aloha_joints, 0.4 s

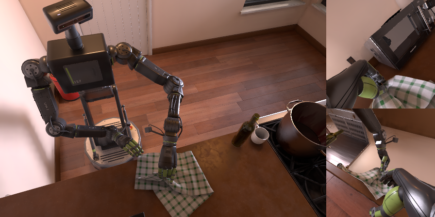R joints 37 3 -90 76 -81 -57 118, 481 179 913, 81 46 -37, 32 19 93, 73, tips 15 3 124, 21 91 125, 4 90 125, -13 91 122, -28 93 108. L joints 61 46 -50 81 68 -41 0, 672 246 1057, 39 -18 -90, -82 38 -43, 0, tips 15 -36 125, 22 -51 126, 3 -52 126, -12 -47 122, -27 -90 109. Torso joints 471. Camera 929 140 1946, -55 20 -81, 30 95 3
[1.066, 0.808, -0.872, 1.414, 1.179, -0.722, -0.007, 0.00, 0.015, -0.036, 0.125, 0.022, -0.051, 0.126, 0.003, -0.052, 0.126, -0.012, -0.047, 0.122, -0.027, -0.090, 0.109, 0.652, 0.059, -1.578, 1.323, -1.406, -0.996, 2.066, 0.76, 0.015, 0.003, 0.124, 0.021, 0.091, 0.125, 0.004, 0.090, 0.125, -0.013, 0.091, 0.122, -0.028, 0.093, 0.108, 0.471]

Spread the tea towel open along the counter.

[1.066, 0.809, -0.872, 1.416, 1.178, -0.723, -0.005, 0.00, 0.016, -0.052, 0.120, 0.020, -0.042, 0.122, 0.004, -0.047, 0.124, -0.012, -0.048, 0.122, -0.028, -0.090, 0.109, 0.680, 0.015, -1.566, 1.232, -1.412, -0.968, 2.118, 0.76, 0.015, 0.003, 0.125, 0.021, 0.090, 0.126, 0.004, 0.090, 0.125, -0.013, 0.091, 0.122, -0.028, 0.092, 0.108, 0.471]
